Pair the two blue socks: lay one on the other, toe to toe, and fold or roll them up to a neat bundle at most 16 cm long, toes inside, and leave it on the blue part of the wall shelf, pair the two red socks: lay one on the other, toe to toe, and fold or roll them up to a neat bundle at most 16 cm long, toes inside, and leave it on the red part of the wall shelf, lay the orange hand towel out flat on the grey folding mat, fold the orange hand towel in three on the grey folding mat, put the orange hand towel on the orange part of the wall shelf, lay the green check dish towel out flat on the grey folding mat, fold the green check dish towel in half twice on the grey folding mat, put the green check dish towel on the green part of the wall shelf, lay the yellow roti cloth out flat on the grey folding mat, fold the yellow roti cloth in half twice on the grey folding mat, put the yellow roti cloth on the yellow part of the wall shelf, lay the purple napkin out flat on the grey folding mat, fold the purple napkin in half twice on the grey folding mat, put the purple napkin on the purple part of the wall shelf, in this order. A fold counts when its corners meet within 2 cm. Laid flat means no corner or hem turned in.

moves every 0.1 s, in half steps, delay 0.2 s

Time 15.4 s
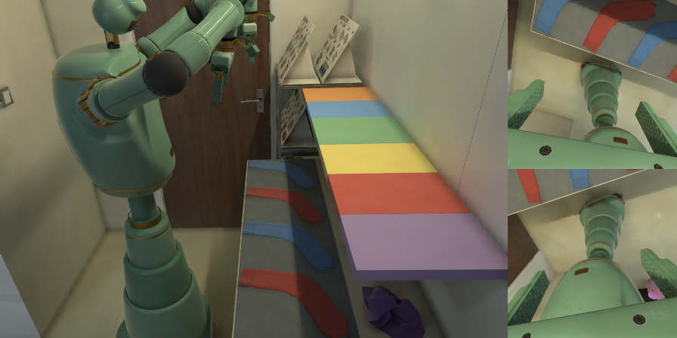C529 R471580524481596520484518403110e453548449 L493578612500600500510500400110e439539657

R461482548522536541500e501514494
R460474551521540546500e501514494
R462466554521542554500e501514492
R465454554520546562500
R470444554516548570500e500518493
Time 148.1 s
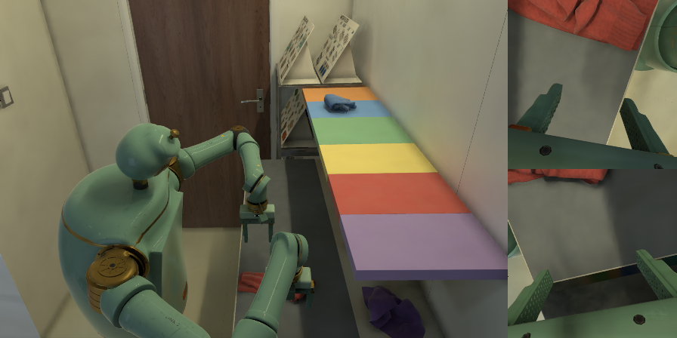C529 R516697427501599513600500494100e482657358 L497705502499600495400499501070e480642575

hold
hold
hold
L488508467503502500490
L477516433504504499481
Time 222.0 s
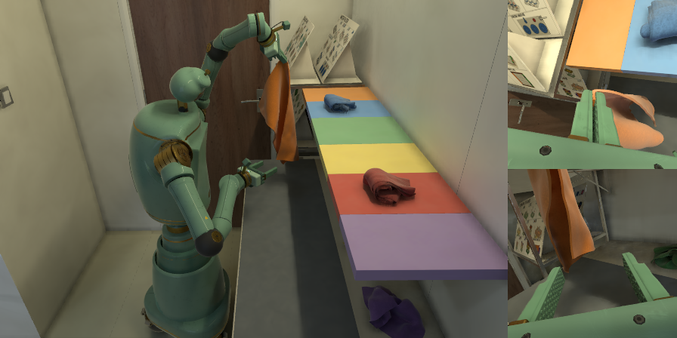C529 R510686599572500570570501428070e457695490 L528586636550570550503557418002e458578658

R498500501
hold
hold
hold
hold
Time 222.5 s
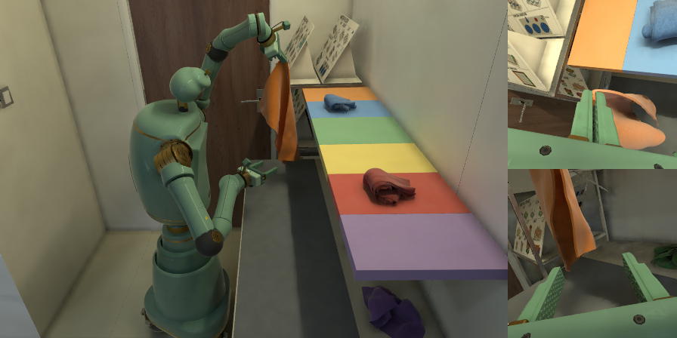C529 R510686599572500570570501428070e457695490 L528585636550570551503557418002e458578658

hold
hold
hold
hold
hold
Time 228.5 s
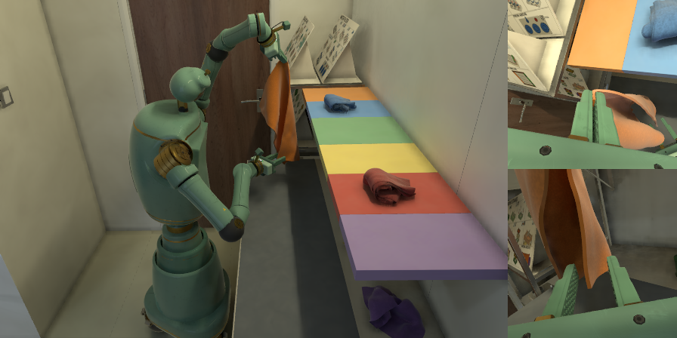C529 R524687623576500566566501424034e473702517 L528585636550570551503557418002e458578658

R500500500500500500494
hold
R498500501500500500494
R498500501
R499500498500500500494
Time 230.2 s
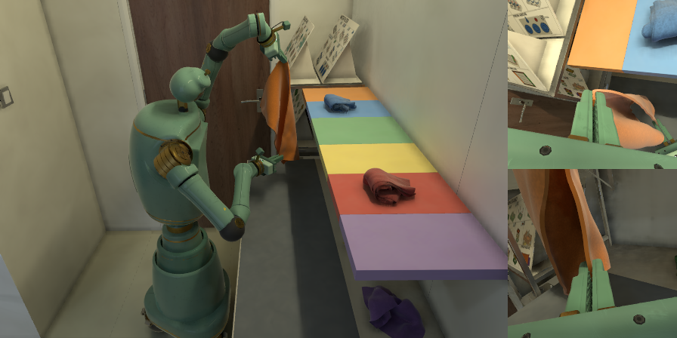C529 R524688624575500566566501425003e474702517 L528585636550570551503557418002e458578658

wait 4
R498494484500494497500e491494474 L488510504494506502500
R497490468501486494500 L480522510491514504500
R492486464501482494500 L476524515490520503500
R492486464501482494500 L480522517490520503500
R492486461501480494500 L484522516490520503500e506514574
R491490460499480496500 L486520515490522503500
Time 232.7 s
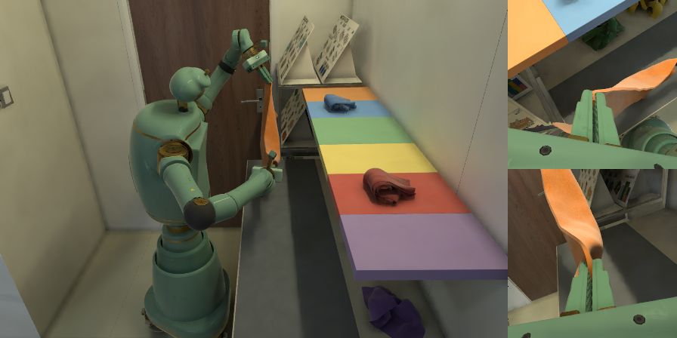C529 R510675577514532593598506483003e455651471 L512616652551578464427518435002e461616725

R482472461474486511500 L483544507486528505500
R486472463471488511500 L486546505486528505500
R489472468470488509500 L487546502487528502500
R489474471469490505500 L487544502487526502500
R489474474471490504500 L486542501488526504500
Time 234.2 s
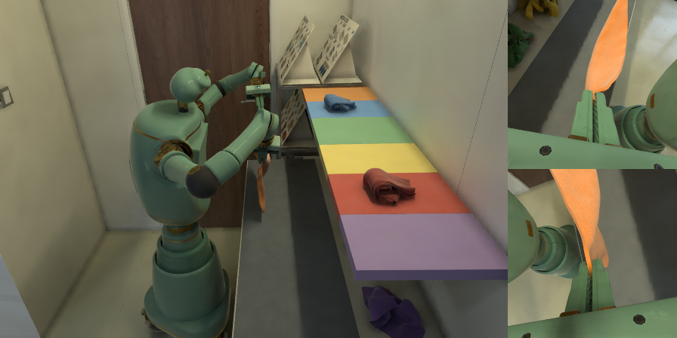C529 R501656555496590544600507496003e461627477 L503647652508562422401501490002e448644738

R492486489478496494500 L494520499494512502500
R493488487481498494500 L496516498494510502500
R495492494489498495500 L497508500497506500500
L497502500
R499498498500500500500 L497500500500502500500
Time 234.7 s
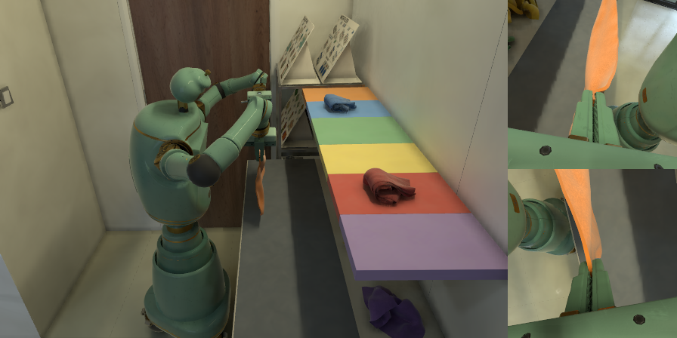C529 R500653552501597526600500498003e461621480 L501653652499557418400499501002e448646739

hold
hold
hold
hold
hold
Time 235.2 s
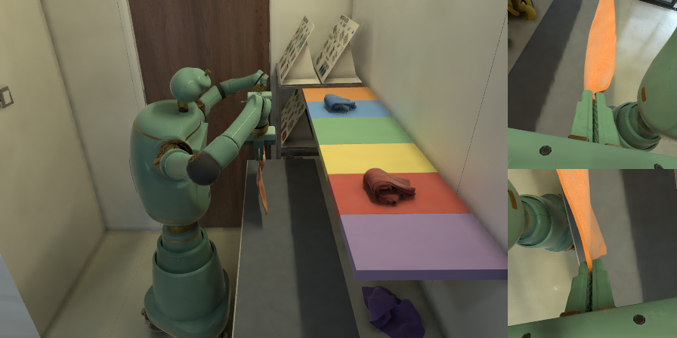C529 R499653552501597526600500498003e461621480 L501653652498557418400499502002e448646739

hold
hold
hold
hold
hold
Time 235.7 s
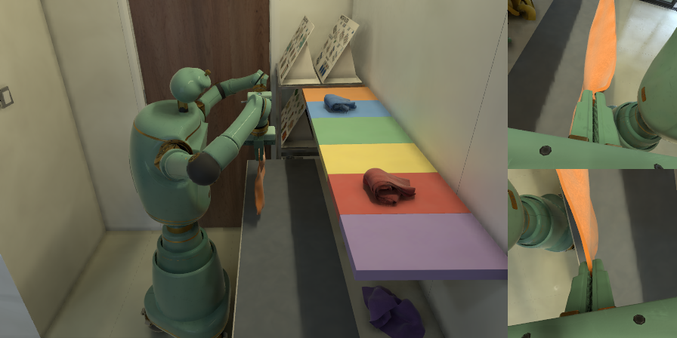C529 R499653552501597526600500498003e461621480 L501653652498557418400499502002e448646739

hold
hold
hold
hold
hold
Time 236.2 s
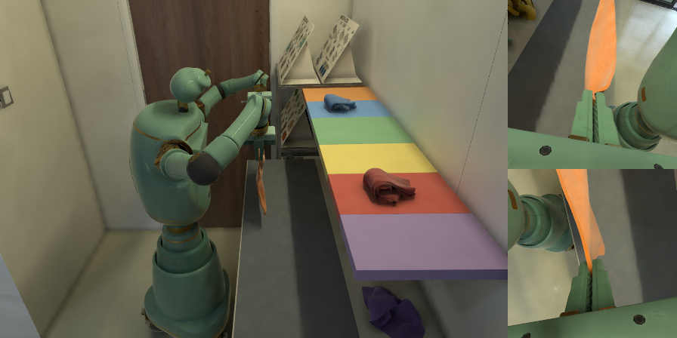C529 R499653552501597526600500498003e461621480 L501653652498557418400499502002e448646739

hold
hold
hold
hold
hold
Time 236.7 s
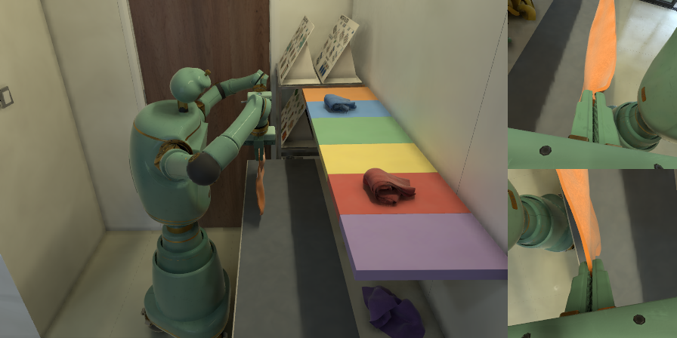C529 R499653552501597526600500498003e461621480 L501653652498557418400499502002e448646739

hold
hold
hold
hold
hold
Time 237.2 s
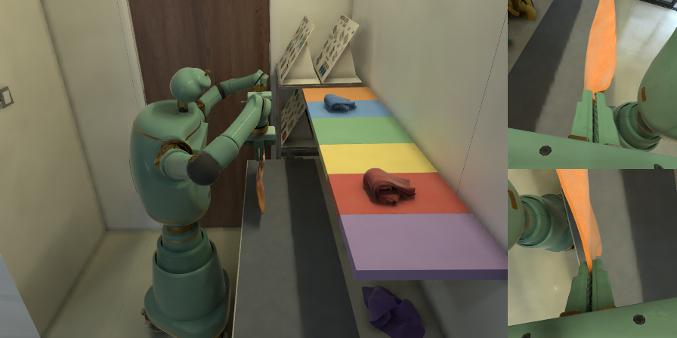C529 R499653552501597526600500498003e461621480 L501653652498557418400499502002e448646739

hold
hold
hold
hold
hold
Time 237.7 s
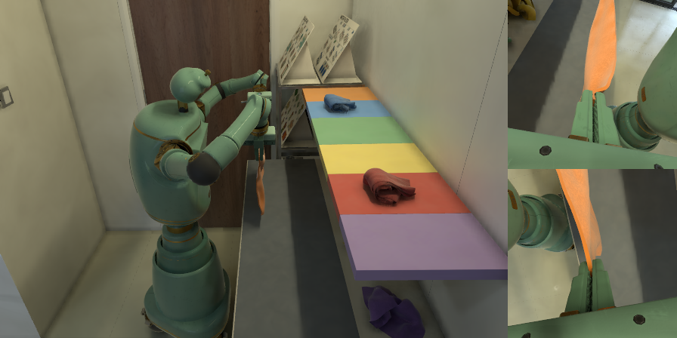C529 R499653552501597526600500498003e461621480 L501653652498557418400499502002e448646739

hold
hold
hold
hold
hold
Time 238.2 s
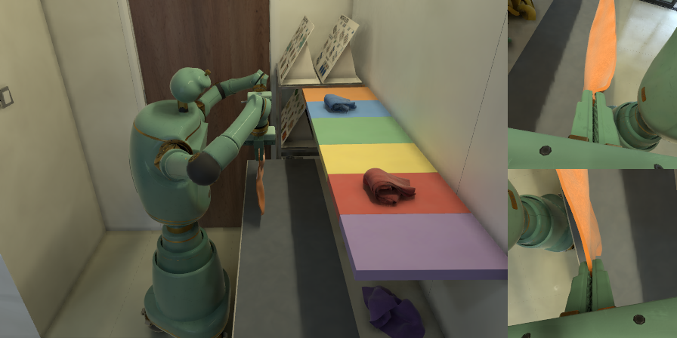C529 R499653552501597526600500498003e461621480 L501653652498557418400499502002e448646739

hold
B498499500
B492494500
B483486499
L494496495 B474479499
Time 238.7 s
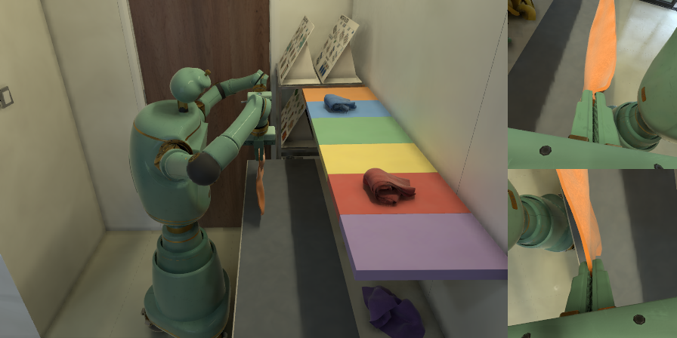C529 R499653551500597526600500498003e460621479 L501653652498557418400499502002e446646737

B468474499
B466472499
B467473499
B470475499
B476481500
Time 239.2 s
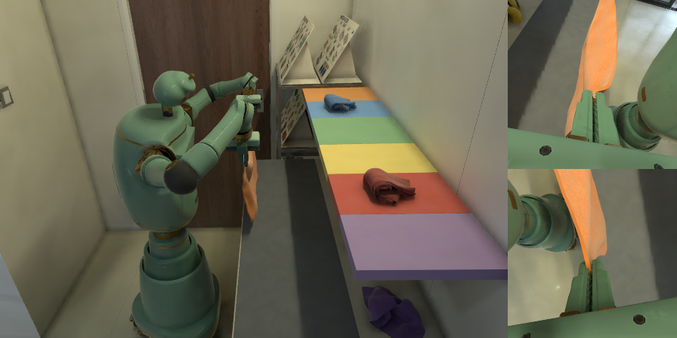C529 R482652538501597526600500497003e442621465 L485653638498557418400499502002e430646724

B485488500
hold
hold
hold
hold
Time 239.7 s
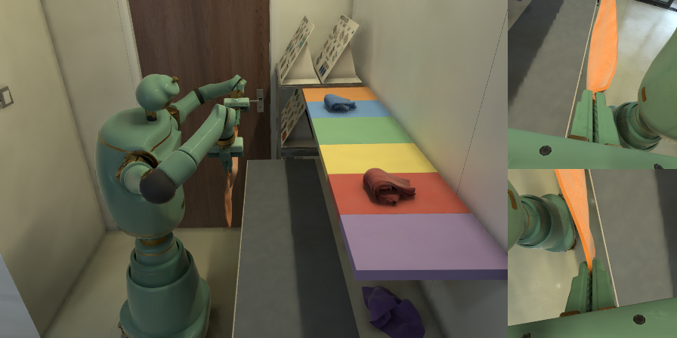C529 R474653531501597526600500497003e435621459 L476653631498557418400499502002e423646718

hold
hold
hold
hold
hold
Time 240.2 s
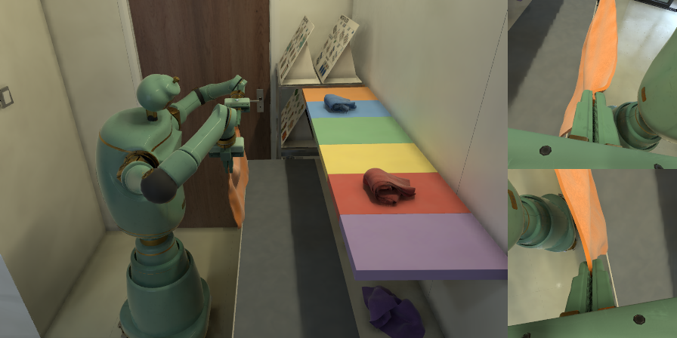C529 R474653531501597526600500497003e435621459 L476653631498557418400499502002e423646718

hold
hold
hold
hold
R499522498497500500500 L498520501503498500500
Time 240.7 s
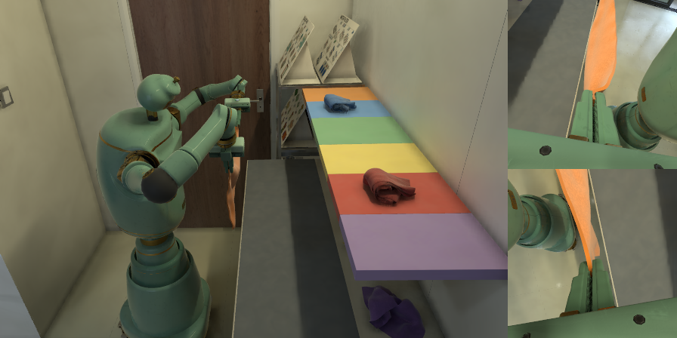C529 R474653531501597526600500497003e435621459 L476653631498557418400499502002e423646718

R500542497494500499500 L498542504505498504500
R500548497494498499500 L499548506506496505500
R499546498494498499500 L500548507506496505500
R497546495494500499500 L501550504507496503500
R498546494494500499500 L502548503507496503500
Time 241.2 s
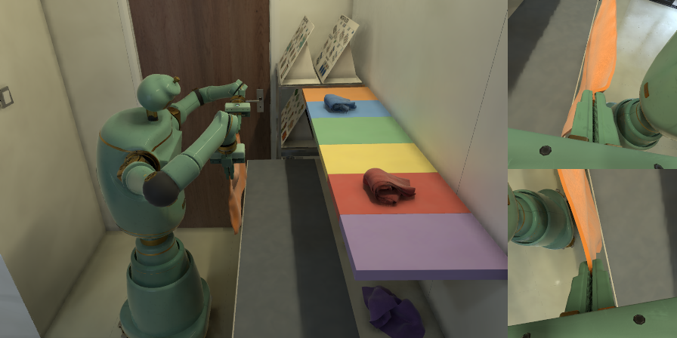C529 R474661530501598522600500498003e437625459 L476661632498560420400497500002e421648719

R498546494494500499500 L500548503506496505500
R498540497494500499500 L498546504506498505500
R498524497 L498528504
hold
hold
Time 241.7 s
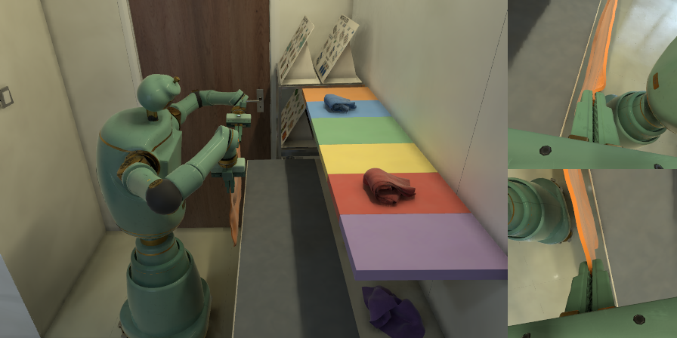C529 R474674529501599517600499498003e438630458 L477675633498564423400493497002e421650719

hold
hold
hold
hold
hold
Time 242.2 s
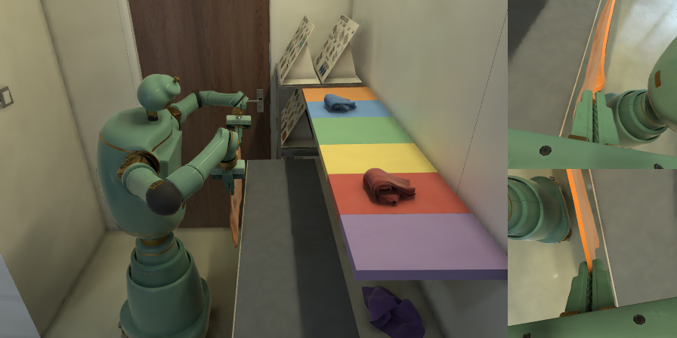C529 R474674529501598517600499498003e437630458 L476675633498564423400493497002e420650719

hold
B503500500
B508500500
B513500500
B517500500
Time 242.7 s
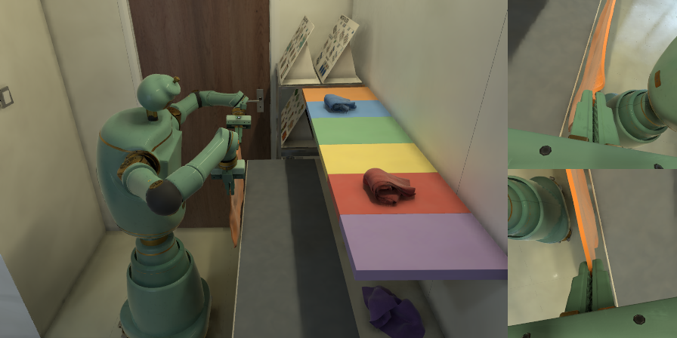C529 R474674529501598517600499498003e439630458 L477675633498564423400493497002e422650719

B521499499
B523499499
B524500500
B524500500
B523500499
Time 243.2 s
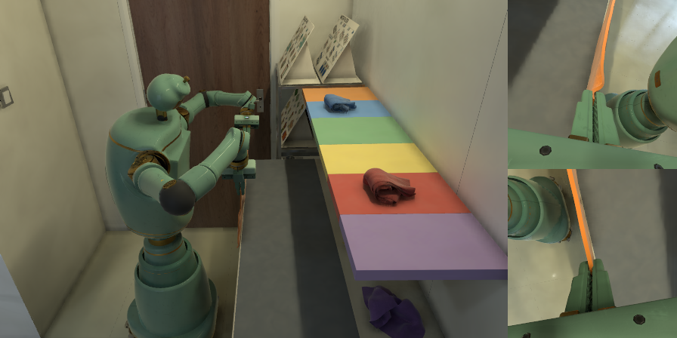C529 R487674528501598517600499498003e450630457 L490675632498564423400493497002e434650719

B520500499
B516499500
B511499500
hold
hold
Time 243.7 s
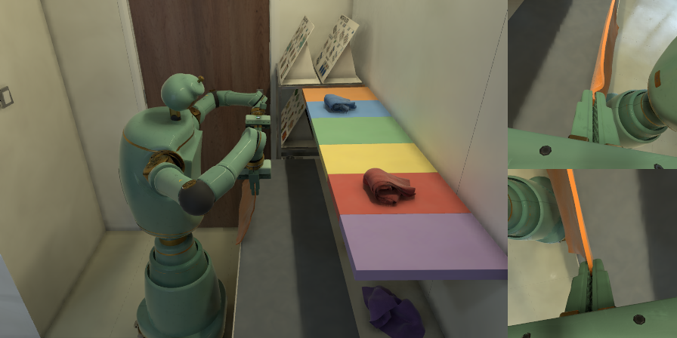C529 R496674528501598517600499498003e460630457 L499675632498564423400493497002e444650718

hold
hold
hold
hold
hold
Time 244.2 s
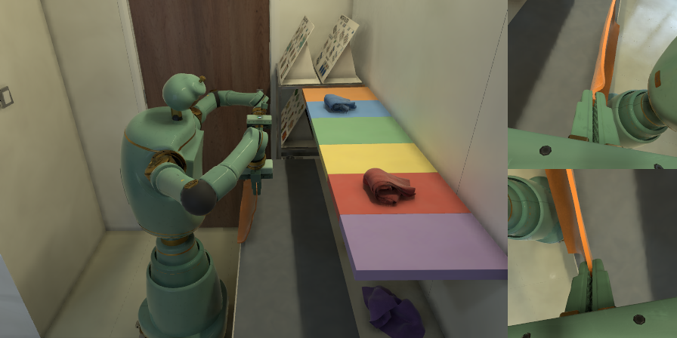C529 R497674528501598517600499498003e460630457 L500675632498564423400493497002e444650718

hold
hold
hold
hold
hold
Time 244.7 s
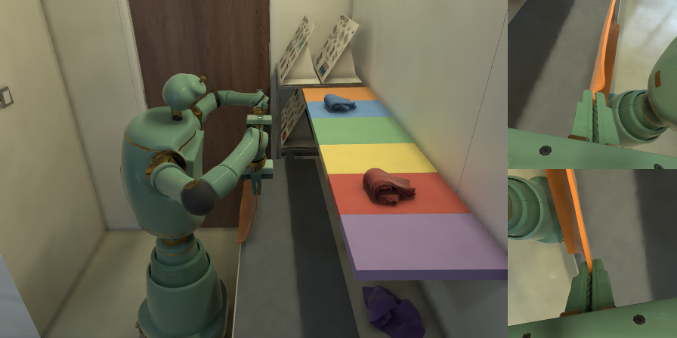C529 R497674528501598517600499498003e460630457 L500675632498564423400493497002e444650718

hold
hold
hold
hold
hold
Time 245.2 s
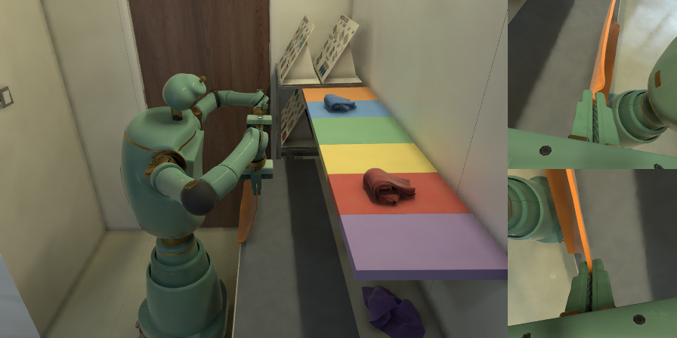C529 R497674528501598517600499498003e460630457 L500675632498564423400493497002e444650718

hold
R504508502498500501500 L504506499502494506500
R510516503 L509514499503488510500
R516520501497500502500 L512518499505486514500
R516520501498498504500 L513518498505486514500
R516520501497498502500 L517520500505484514500
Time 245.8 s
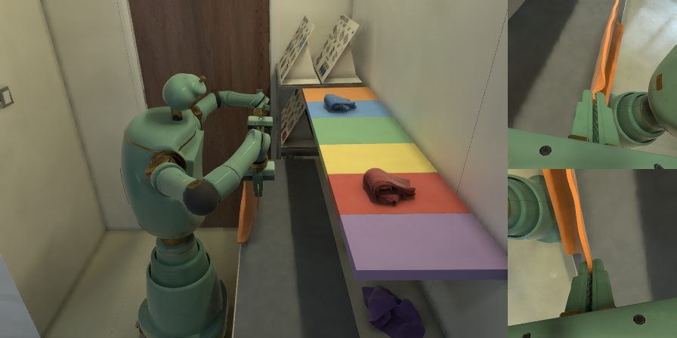C529 R499678529499599516600501498003e463630458 L502678632499566425402485488002e446650718

R517522500497500502500 L520522500504482516500
R520526500497500502500 L522524499504482516500
R523530501497500502500 L522528499506482518500
R526530499496500505500 L523530498506482518500
R529528496 L525530497506482518500
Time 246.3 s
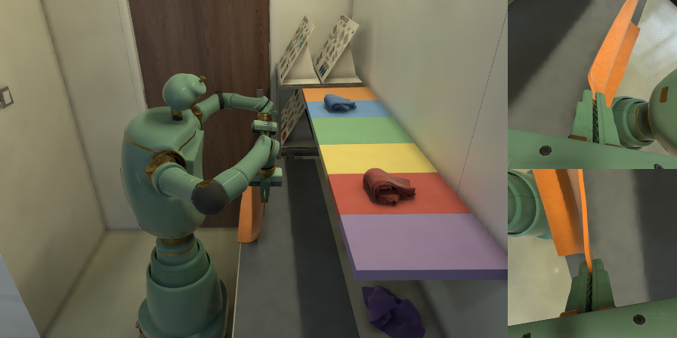C529 R505685529495599513600505498003e468633461 L508685631500569428409470471002e450652716

R532530497497500502500 L528532497506480518500
R533534498495500503500 L530534498506480518500
R537538500495498503500 L534536500506480518500
R542540500497498502500 L540538501506480518500
R543540498497500502500 L542540500506478518500
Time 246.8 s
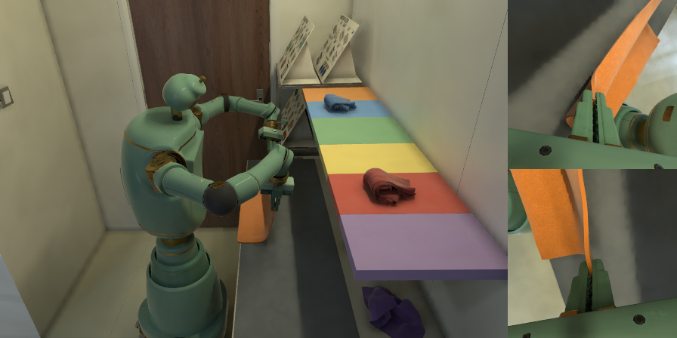C529 R514694528491599509600509499003e475637466 L516694631500572431421458456002e458655713

R543538501498500504500 L542536500507478517500
R542538500498500504500 L540536498508480519500
R540538498497500502500 L540536498507480520500
R540538498497500502500 L539536499506480518500
R540534501495500503500 L537536500506480518500e531502475
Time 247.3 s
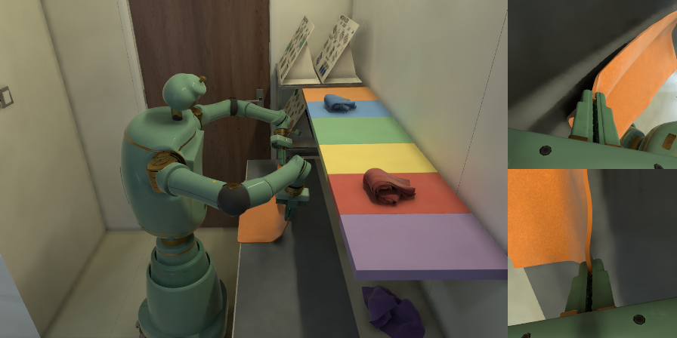C529 R526705528487599506599513498003e483643474 L527705630499576436440448439002e468658706

R537532500495500503500 L537534500506480518500
R537530500497500502500 L539530499507480517500
R538530498497498502500 L538532498507480517500
R536528496497498502500 L538532498504480516500
R535526497497500502500 L536532499503482515500
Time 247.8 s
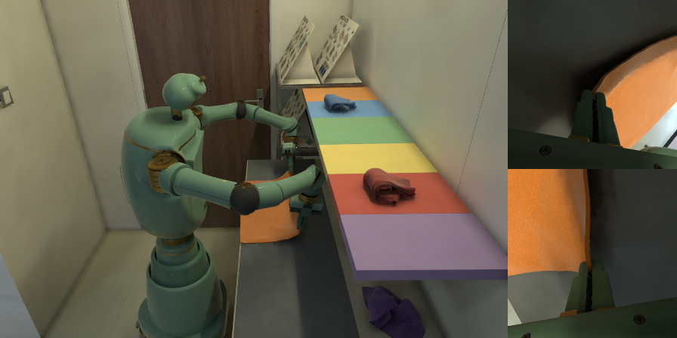C529 R537715528483598503598517499003e489649484 L538715630497580440463443427002e477660698

R537524500 L536528499505484514500
R538522502498500501500 L534524500505486511500
R536522502497500502500 L534520503505488511500
R533520501 L533516501504490509500
R529518499 L529510499502492506500
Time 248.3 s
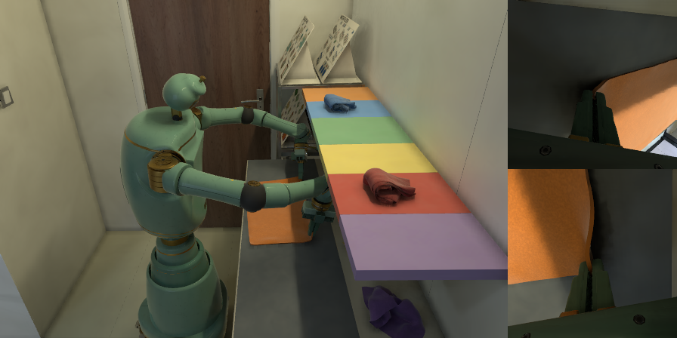C529 R548722528480598500598520498003e495654496 L549723630494581442483442420002e486663687

R516510498 L516504498501494502500
R504504499
hold
hold
hold
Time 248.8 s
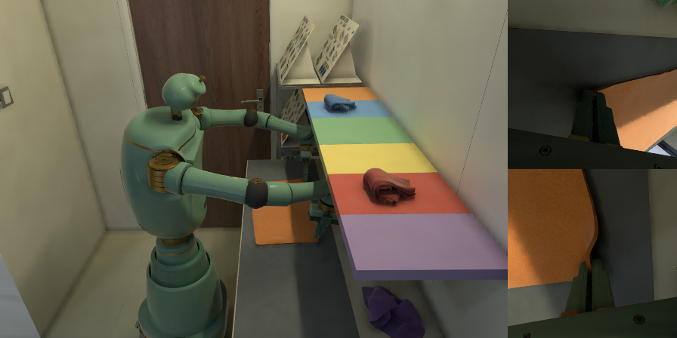C529 R551724528480598500598520498003e496657502 L552724630494582442486442419002e488663683

hold
L502500499
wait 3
R507500500499500496514 L501494502501500502515
R517498500499500491523 L501490504501500502520
R521498502498500487500 L500488510500500500500
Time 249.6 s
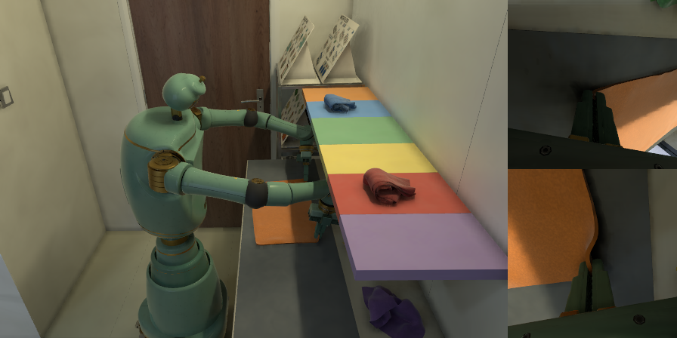C529 R552724528481598500598519498017e496657502 L553724630494582443487442419011e489663683

R523494501499500486500 L498488514499500498505
R524494500501500484500 L498490518
R526498499499500486505 L499490523500500500505
R523498498499500488500 L500490524
R517496500500500490500 L499488523500500500504
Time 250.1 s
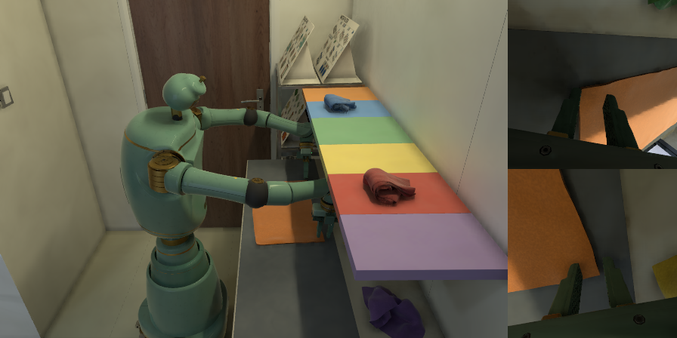C529 R558723528492600500600508498031e496656502 L553721634495582442486442419033e487662685

R513490501500500493500 L498482518
R510486500501500494504 L498480511500500500503
R508484501 L499480508
R506484501500500497500 L499480508
L499488506
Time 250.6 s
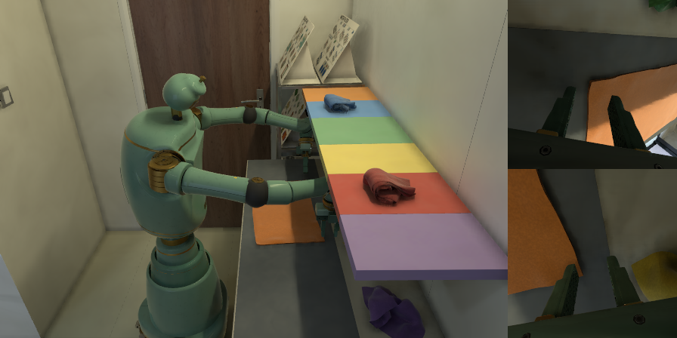C529 R563721528499600500600501498035e497655502 L553717639495582442487442419039e486660687

R500496500
hold
hold
R499496498498500494505e497488485 L495494503505504494506
R498494497499500488510 L492490506509508486512e486482522
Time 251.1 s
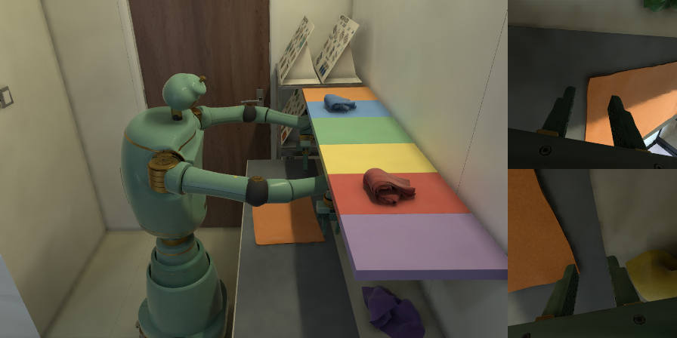C529 R563720528500600500600500498035e497655502 L553715640494582443487442419039e486659687

R495492496501500487500 L489486505510510480500
R493490493499500488506 L487486507510510480507
R490488493499500488500 L486484508512510479500
R485486493501500487507 L484484509514512478508
R481482491501500484500 L483480507515512477500
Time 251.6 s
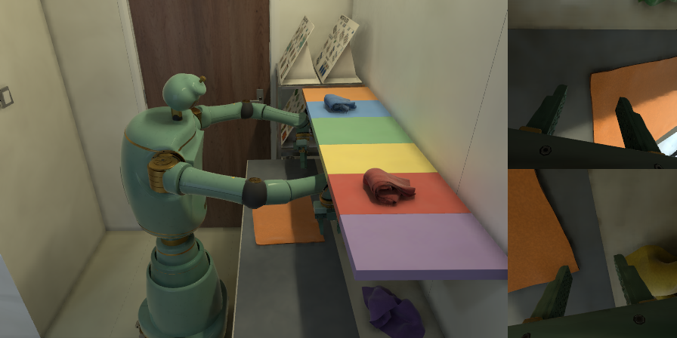C529 R562718527510599499599490498051e494651492 L551712641503587450472453416058e481655695

R479480491501500484507 L482476506515512477508
R479476491501500484500 L479476505515512477500
R479474491499500486508 L480478507514514475508
R473474490499500488500 L477476506515516480500
R469474488501500494509 L475474506516518484506
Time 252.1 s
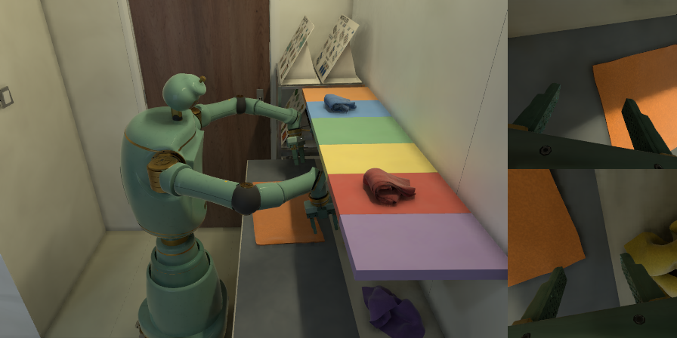C529 R557712524526596499596474498073e487647480 L546706644521591463452477416082e473652703

R463472487502500503500 L472472503517522490500
R458470486503500510508 L470472499519526499506
R451464486504500512500 L467470499518528502500
R446460487504500512507 L466468497517526503506
R443458486502500513500 L466468497517524503500
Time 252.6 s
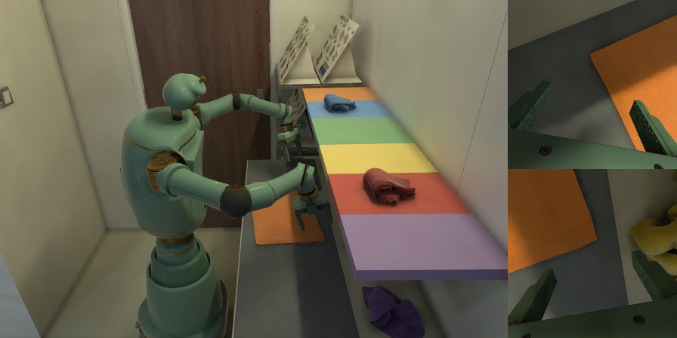C529 R546704521524597501597476498090e480643471 L538698644521594474432494426094e471647705

R439458487502498513507e470468475 L466468497517526503505
R440460484504498512500 L466470500515524504500
R441460483504500512506 L466472500514522502504
R443462486501500512500 L469474498513520501500
R447464489500500510500 L474476499511516502500
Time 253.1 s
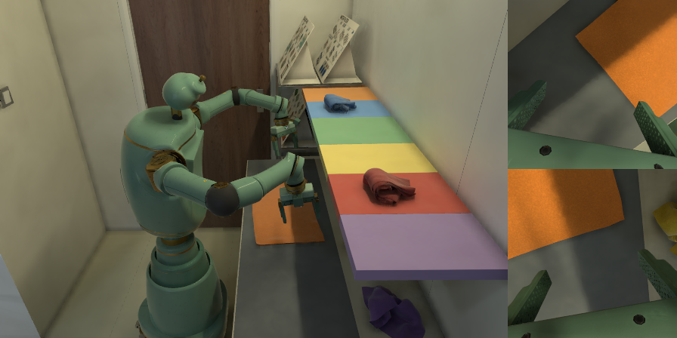C529 R530692517514599504599486498110e471636463 L529690644515598484417503444109e471641704

R467476495500500507500 L484486499507510503500
hold
L500500500
R500500500 L500500500500500500500
B500499500
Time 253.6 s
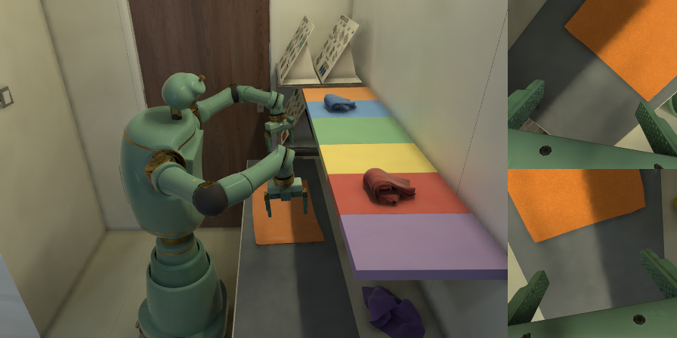C529 R523687515510599504599490497110e468633461 L525687644513598488413505451109e471639704

B502490500
B505476499
B507465499
B507462499
B506468499
